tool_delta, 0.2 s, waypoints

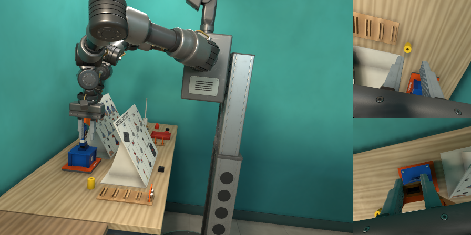R -393 289 1164, -42 91 1, 4 0 100, 29. L -294 317 926, 0 100 0, -100 0 4, 28. Base. Camera 546, 2 23 97, 99 -10 0

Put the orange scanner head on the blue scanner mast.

R498500505500500500472 L500500500 B500500500
